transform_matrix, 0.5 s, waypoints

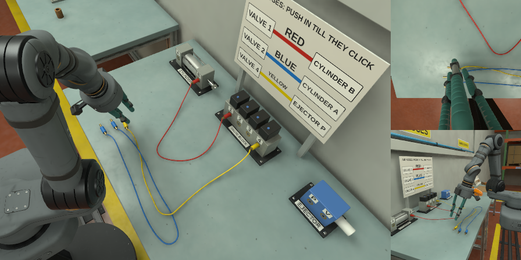R 416 186 79, 30 15 -94, 60 -80 7, 34. Base. Camera 282 -383 787, 34 45 -83, 82 -56 3
matrix: 0.741 0.600 0.302 0.416 0.585 -0.797 0.149 0.186 0.330 0.067 -0.941 0.079; gripper: 0.034
base: 0.000 0.000 0.000

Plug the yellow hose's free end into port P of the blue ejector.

matrix: 0.772 0.635 0.002 0.405 0.635 -0.772 0.002 0.186 0.003 0.000 -1.000 0.030; gripper: 0.030
